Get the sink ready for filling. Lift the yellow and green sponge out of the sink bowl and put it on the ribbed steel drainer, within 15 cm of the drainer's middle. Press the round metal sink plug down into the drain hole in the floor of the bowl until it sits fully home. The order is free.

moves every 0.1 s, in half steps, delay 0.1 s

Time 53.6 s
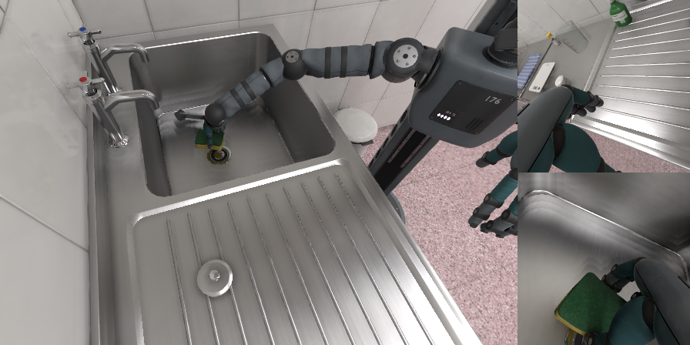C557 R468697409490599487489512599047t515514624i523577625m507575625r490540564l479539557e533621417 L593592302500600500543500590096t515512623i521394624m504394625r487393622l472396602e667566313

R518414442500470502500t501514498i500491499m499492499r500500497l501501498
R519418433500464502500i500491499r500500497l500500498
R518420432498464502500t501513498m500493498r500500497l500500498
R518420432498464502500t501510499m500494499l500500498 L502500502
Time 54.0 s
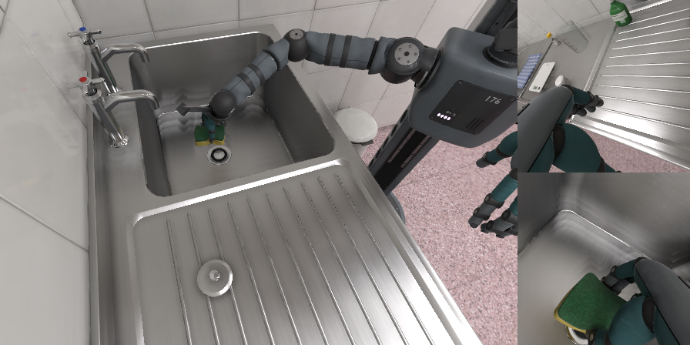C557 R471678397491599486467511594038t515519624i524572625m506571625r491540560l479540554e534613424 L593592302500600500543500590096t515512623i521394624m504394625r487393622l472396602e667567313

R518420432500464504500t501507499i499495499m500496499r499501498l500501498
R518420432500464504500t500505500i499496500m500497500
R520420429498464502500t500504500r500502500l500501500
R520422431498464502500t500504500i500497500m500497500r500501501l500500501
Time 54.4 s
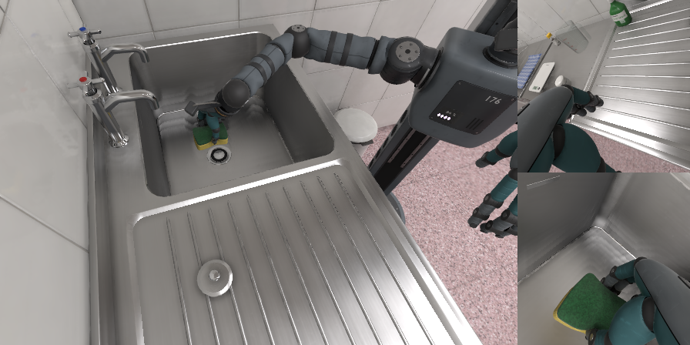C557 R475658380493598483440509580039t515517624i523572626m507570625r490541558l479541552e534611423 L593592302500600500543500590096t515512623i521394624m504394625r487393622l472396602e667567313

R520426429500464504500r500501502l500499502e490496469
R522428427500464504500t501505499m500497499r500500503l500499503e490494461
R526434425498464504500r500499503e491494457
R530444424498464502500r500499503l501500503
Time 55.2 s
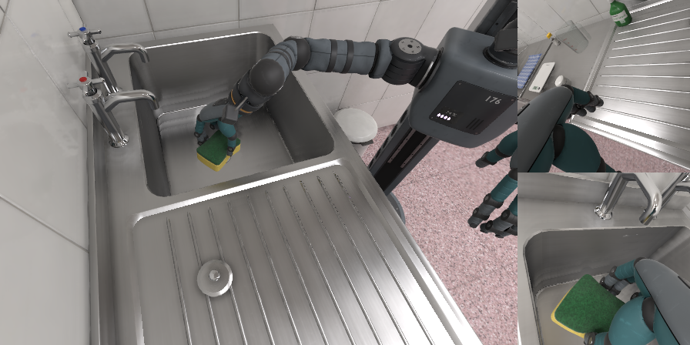C557 R486633348498598481408506539044t515513624i524573626m507571626r490541563l479540557e531609407 L593592302500600500543500590096t515512623i521394624m504394625r487393622l472396602e667566314

R544480410498464502500t501513499i499494499m500495499r500500499l500500499
R548488408498464502500t501517498i499492499m500492498r500500497l500500498
R550492406500464502500t501518498i499491499e509492441 Le494502501
R550494408500466502500t501513499i500494499m500495499r500500497l500500498
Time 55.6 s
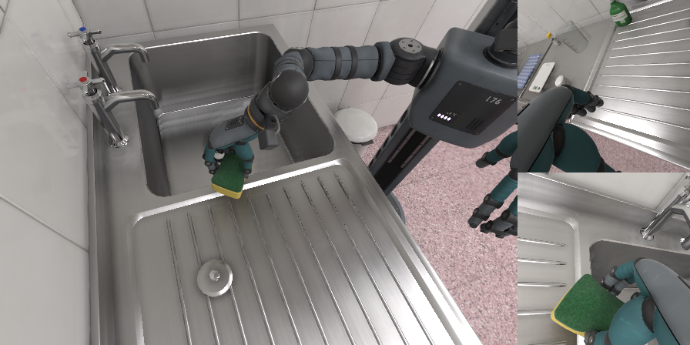C557 R495628327502598481401505512040t515515624i524572626m507570626r490541562l479540556e532608394 L593592302500600500543500590096t515512623i521394624m504394625r487393622l472396602e667566314

R552494408498466502500t501508499r500500497l500501498
R552496408498466502500t501506499i500496499r500501498l500501498
R552496408500466502500t501506499m499497499
R552496408500464504500t501506499i499497499r500501501l500500501
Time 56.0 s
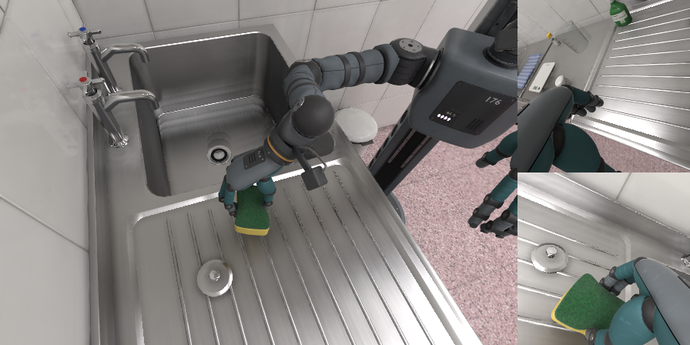C557 R506627306506598483401503485038t515517625i524571626m507569626r490541559l478541553e535607380 L593592302500600500543500590096t515512623i521394624m504394625r487393622l472396602e667566314

R550496408498466504500r500500502l501499502
R548496410498468502500t501506500r500500503l501499503
R545496418500468502500i500496500m500497499r500499503
R542502429500472502500
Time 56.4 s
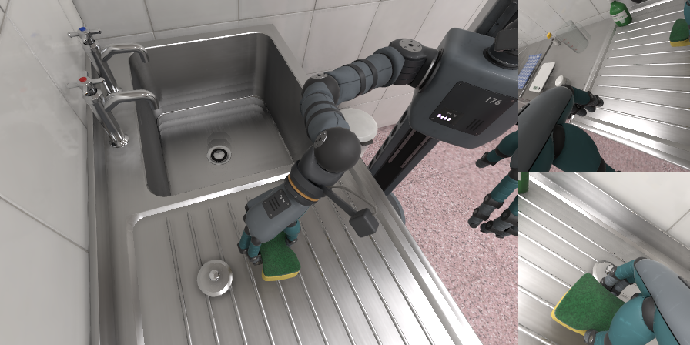C557 R517627285509599485408502460041t515514624i524572625m506570626r490541561l479540555e543604365 L593592302500600500543500590096t515512623i521394624m504394625r487393622l472396602e667566314

R534518444498480502500r500500502l500500501
R524534461498486502500t500507499i500496499m500497499l500500501
R512542481498492500500
R507540493498496500500l500499501
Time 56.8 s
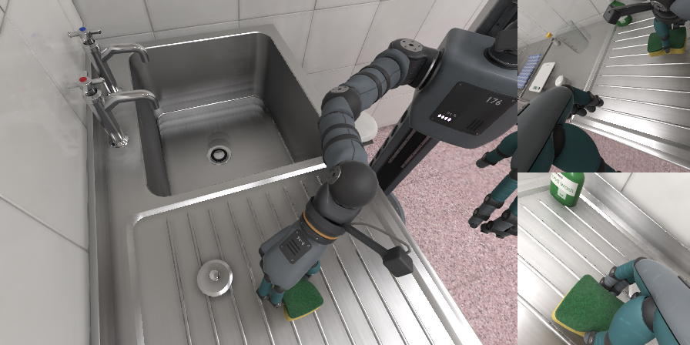C557 R524632271510599487417501444043t515513625i524572626m506570626r491541564l479540557e552605355 L593592302500600500543500590096t515512623i521394624m504394625r487393622l472396602e666566314

R504532500
R502522504l500500501
R502510504r500499501
hold
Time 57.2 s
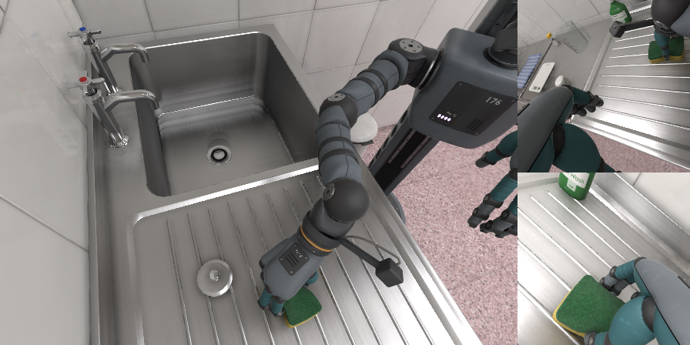C557 R524639271510599487418501443043t514513624i524572626m506570626r491541564l479539558e551608356 L593592302500600500543500590096t515512623i521394624m504394625r487393622l472396602e666566314

hold
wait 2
R504500504
R505500506e500494500 Le498504498
hold
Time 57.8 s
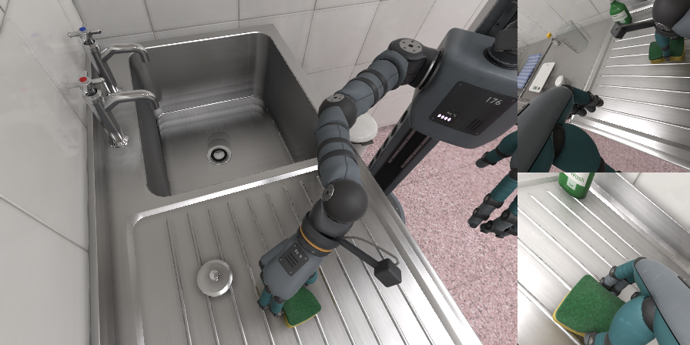C557 R524639271510599487418501443043t514513624i524572626m506570626r491540565l479539559e551608356 L593592302500600500543500590096t515512623i521394624m504394625r487393622l472396602e667566314

hold
hold
Rt501506500i499499500m500499500
Rt501498501i500508501m500509501
Rt501490500i500518500m500520500r499500501l500500501
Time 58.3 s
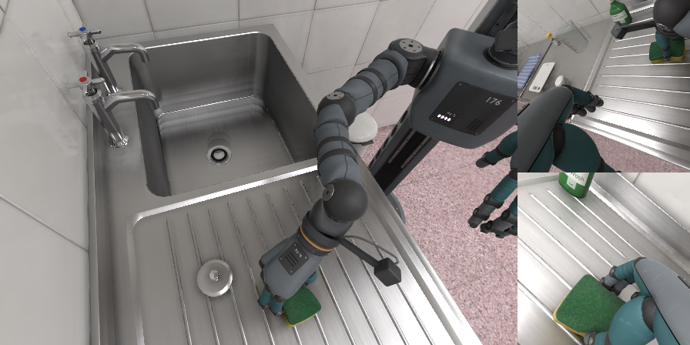C557 R524639271510599487418501443044t514513624i524572626m506570626r491540565l479539559e550608357 L593592302500600500543500590096t515512623i521394624m504394625r487393622l472396602e666567314

Rt500489500i500518499m500520499
Rt500490499i499514498m500515498r500500501
Rt500495499i499505499m500506499
Rt500499500i500501500m500501500
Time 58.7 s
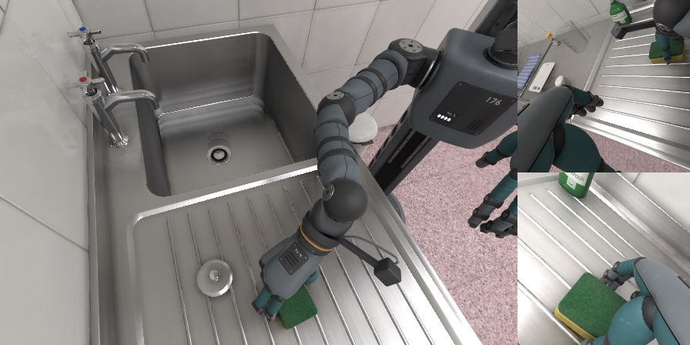C557 R524639271510599487418501443077t515501625i524593625m506593626r490540566l478539559e550608357 L593592302500600500543500590096t515512623i521394624m504394625r487393622l472396602e666567314

hold
Ri500499500
R502496502
R502490502
R504482502
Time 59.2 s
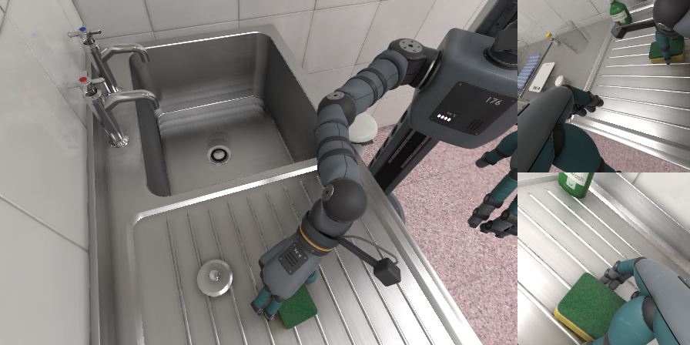C557 R524639271510599487418501443079t515500625i524593625m506594626r490540566l478539559e550608357 L593592302500600500543500590096t515512623i521394624m504394625r487393622l472396602e666567314

R502470504
R499456506
R485454508499498506500
R461462512497496512500
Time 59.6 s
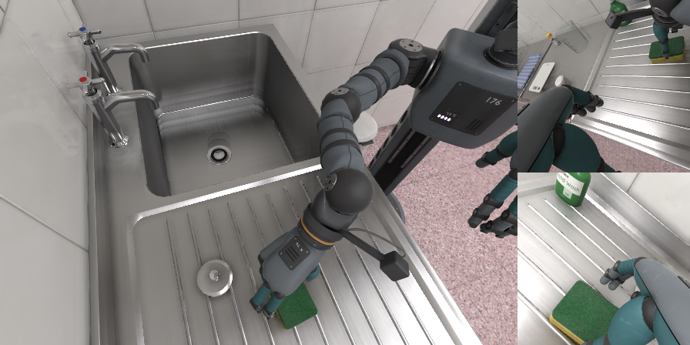C557 R523631271509599487418500443079t515500625i524593625m506594626r490540566l478539559e551604356 L593592302500600500543500590096t515512623i521394624m504394625r487393622l472396602e666567314

R438476519496496517500
R422494525496494519500
R418502525496494521500
R426498522494494521500
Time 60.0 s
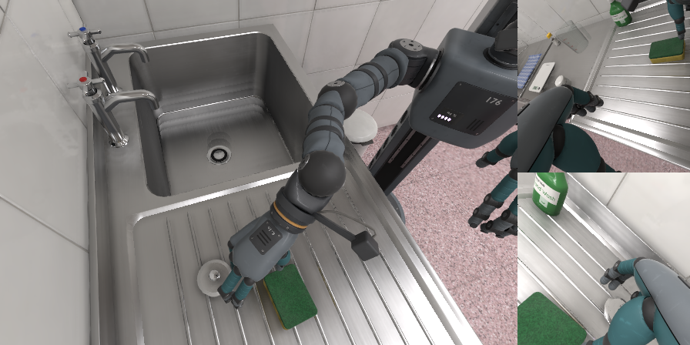C557 R507627275497599485421489440079t515500625i524593625m506594626r490540566l478539559e549602359 L593592302500600500543500590096t515512623i521394624m504394625r487393622l472396602e666567314

R438492519496496519500
R450492518498496514500
R463492512497496512500
R473494511497498508500
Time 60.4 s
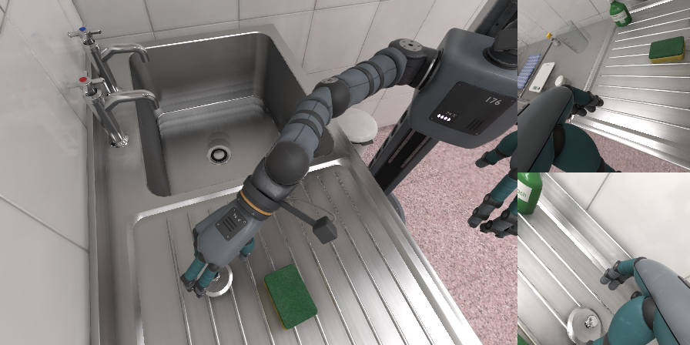C557 R493626278486597482425478437079t515500625i524594625m506594626r490540566l478539559e546603361 L593592302500600500543500590096t515512623i521394624m504394625r487393622l472396602e667567314

R487494508496500504500
R497496506
R502498504500500502500
hold
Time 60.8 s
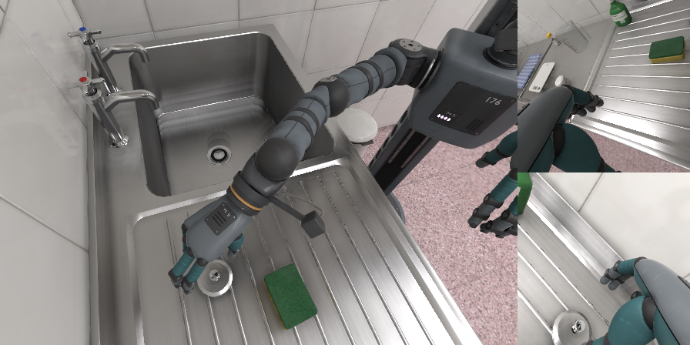C557 R489626279483597480426474437079t515500625i524593625m506594626r490540566l478539559e546602362 L593592302500600500543500590096t515512623i521394624m504394625r487393622l472396602e667567314

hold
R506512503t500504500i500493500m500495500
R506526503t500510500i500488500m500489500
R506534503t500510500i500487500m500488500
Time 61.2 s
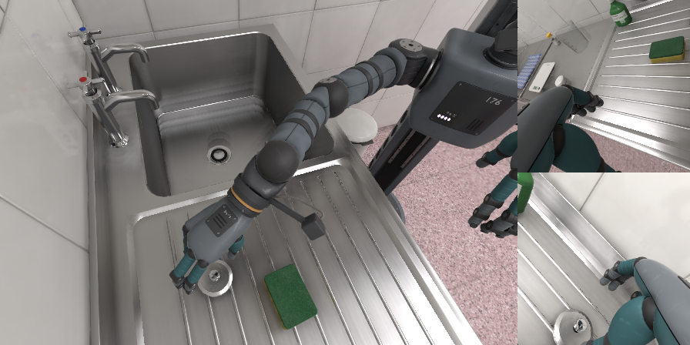C557 R489628279483597481427474437073t515502625i524589625m506591626r490540566l478539559e546603362 L593592302500600500543500590096t515512623i521394624m504394625r487393622l472396602e667567314

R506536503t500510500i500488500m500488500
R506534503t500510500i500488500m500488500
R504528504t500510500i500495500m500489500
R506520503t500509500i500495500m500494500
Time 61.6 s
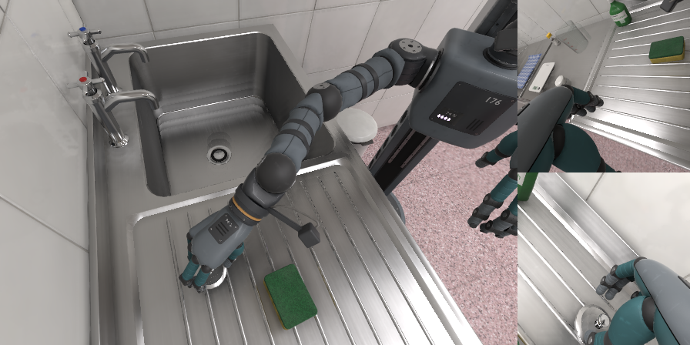C557 R490635279483597481427474437043t515516625i524573625m506574626r490540566l478539559e544608364 L593592302500600500543500590096t515512623i521394624m504394625r487393622l472396602e667567314

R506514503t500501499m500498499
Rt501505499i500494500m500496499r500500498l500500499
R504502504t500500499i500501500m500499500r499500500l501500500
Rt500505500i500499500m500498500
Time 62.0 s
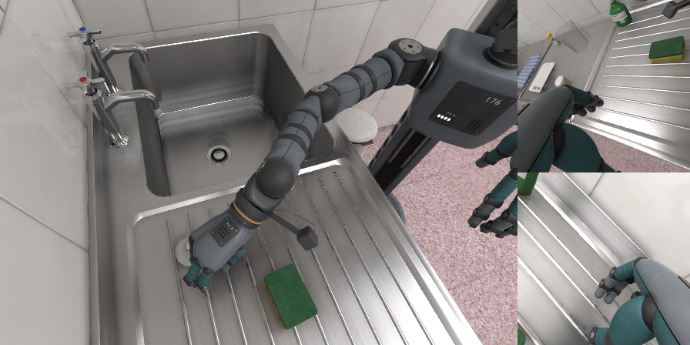C557 R490638279483597481427474437031t515522624i524568625m506569625r490540565l478539559e543610365 L593592302500600500543500590096t515512623i521394624m504394625r487393622l472396602e667567314

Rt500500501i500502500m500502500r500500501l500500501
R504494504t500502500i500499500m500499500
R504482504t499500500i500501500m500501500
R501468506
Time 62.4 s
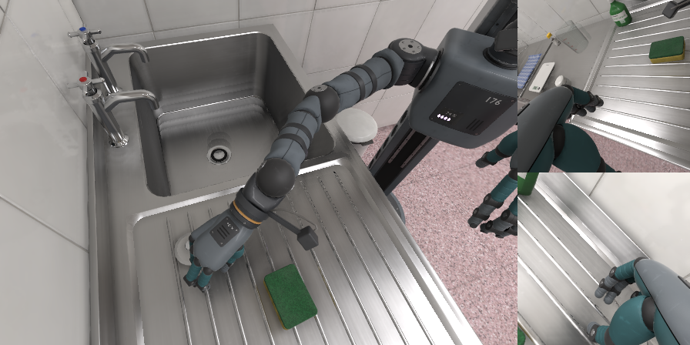C557 R490638279483597481427474437030t515524624i524569625m506569625r490540566l478539560e543610365 L593592302500600500543500590096t515512623i521394624m504394625r487393622l472396602e667567314

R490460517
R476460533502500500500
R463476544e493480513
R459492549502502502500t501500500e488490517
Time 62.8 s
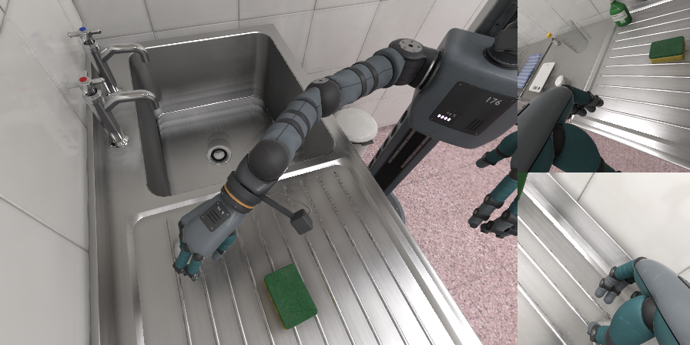C557 R485630284483597481427475437031t514524624i524570625m506570625r490540566l478539560e543606365 L593592302500600500543500590096t515512623i521394624m504394625r487393622l472396602e667567314

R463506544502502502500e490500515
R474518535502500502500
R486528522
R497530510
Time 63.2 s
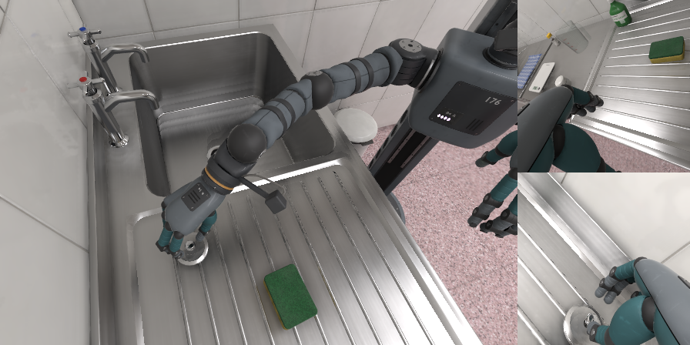C557 R477633292482597483426475437031t515524624i524570625m506570625r490540566l478539560e540606371 L593592302500600500543500590096t515512623i521394624m504394625r487393622l472396602e667567314

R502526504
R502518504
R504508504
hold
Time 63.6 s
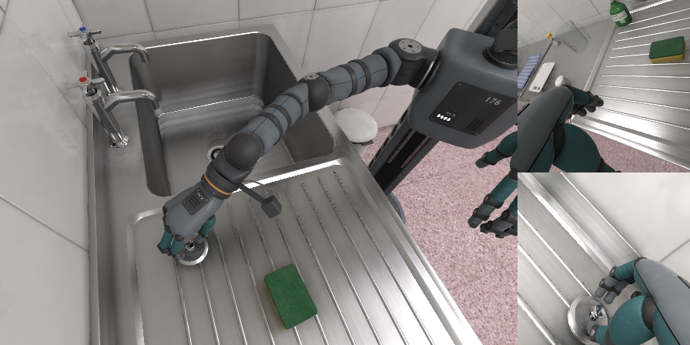C557 R476638293482597483426475437031t515524624i524570625m506570625r490540566l478539560e539609372 L593592302500600500543500590096t515512623i521394624m504394625r487393622l472396602e667567314

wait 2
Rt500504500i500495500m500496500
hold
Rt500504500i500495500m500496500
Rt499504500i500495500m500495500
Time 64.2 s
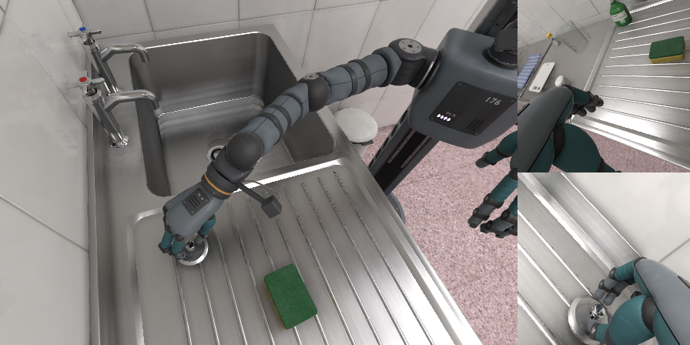C557 R476638293482597483426475437024t516527624i524566625m506566625r490540566l478539560e539609372 L593592302500600500543500590096t515512623i521394624m504394625r487393622l472396602e667567314

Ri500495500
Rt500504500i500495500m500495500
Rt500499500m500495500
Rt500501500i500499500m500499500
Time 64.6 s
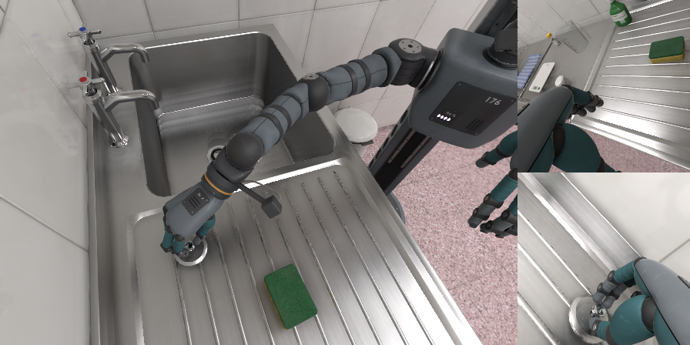C557 R477638293482597483426475437017t515530624i524561626m506562625r490540566l478539560e539609372 L593592302500600500543500590096t515512623i521394624m504394625r487393622l472396602e667567314

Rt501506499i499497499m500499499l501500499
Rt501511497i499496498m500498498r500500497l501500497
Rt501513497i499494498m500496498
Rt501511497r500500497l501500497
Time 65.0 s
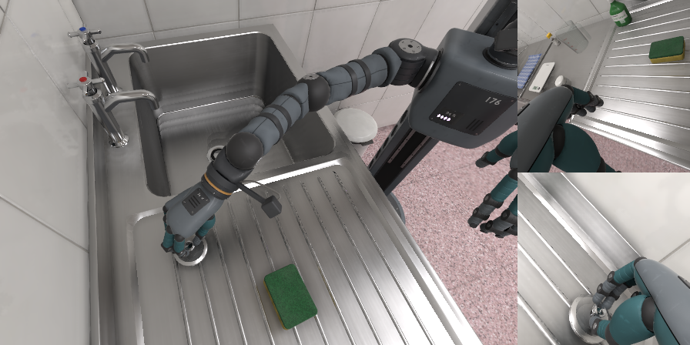C557 R477638293482597483426475437014t515531624i524560625m507561625r490540564l479539558e539609372 L593592302500600500543500590096t515512623i521394624m504394625r487393622l472396602e667567314

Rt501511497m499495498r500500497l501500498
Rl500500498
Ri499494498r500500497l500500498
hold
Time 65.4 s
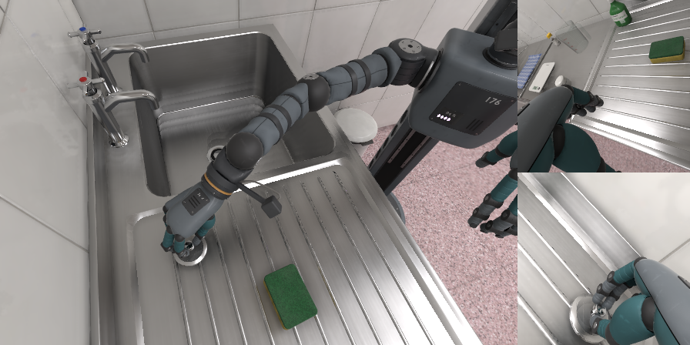C557 R476638293482597483426475437013t515532624i524560625m506561625r490540561l479540555e539609372 L593592302500600500543500590096t515512623i521394624m504394625r487393622l472396602e667567314

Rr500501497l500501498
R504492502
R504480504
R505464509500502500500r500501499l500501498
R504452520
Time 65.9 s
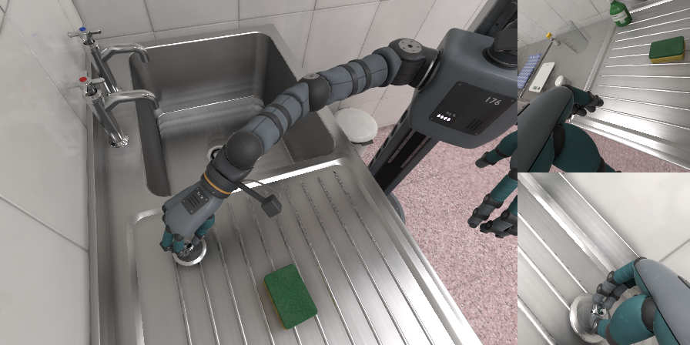C557 R476636293482597483426475437013t515532624i524560625m506560625r490540558l479541553e539608372 L593592302500600500543500590096t515512623i521394624m504394625r487393622l472396602e667567314

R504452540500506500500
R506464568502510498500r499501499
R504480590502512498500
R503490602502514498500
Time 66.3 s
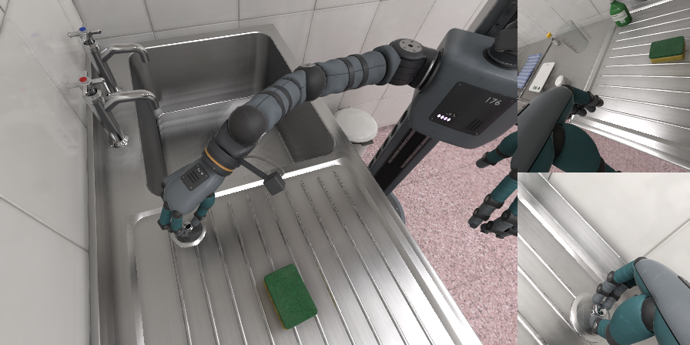C557 R477627301481597485423476440013t515532624i524560625m506560625r490541557l478541551e536606380 L593592302500600500543500590096t515512623i521394624m504394625r487393622l472396602e667567314

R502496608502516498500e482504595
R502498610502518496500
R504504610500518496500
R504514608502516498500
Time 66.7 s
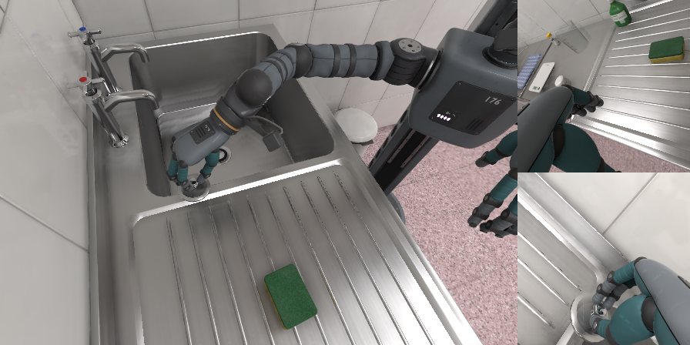C557 R477626327481597488415477452013t515532624i524560625m506560625r490542556l478541551e531608407 L593592302500600500543500590096t515512623i521394624m504394625r487393622l472396602e667567314

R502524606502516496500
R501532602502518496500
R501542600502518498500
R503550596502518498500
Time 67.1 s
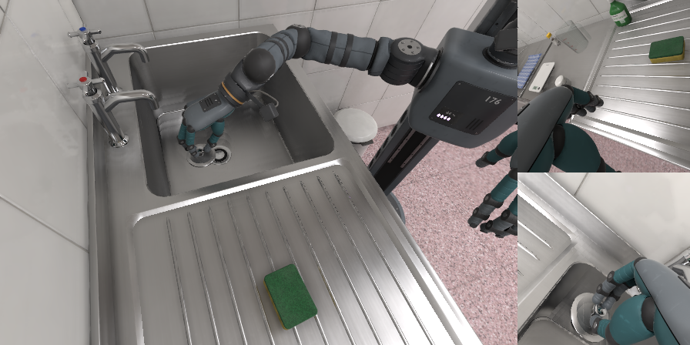C557 R477631348481598490410479462013t515532624i524560625m506560625r490542556l478541551e533608422 L593592302500600500543500590096t515512623i521394624m504394625r487393622l472396602e667567314

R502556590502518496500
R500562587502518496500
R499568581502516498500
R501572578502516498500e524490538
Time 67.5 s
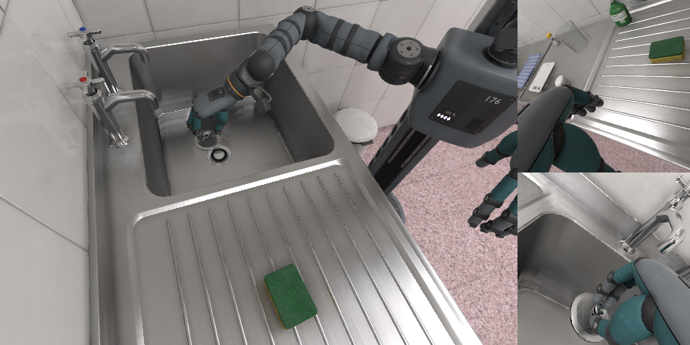C557 R476644368482598494405481474013t515532624i524560625m506560625r490542556l478541551e540605438 L593592302500600500543500590096t515512623i521394624m504394625r487393622l472396602e667567313

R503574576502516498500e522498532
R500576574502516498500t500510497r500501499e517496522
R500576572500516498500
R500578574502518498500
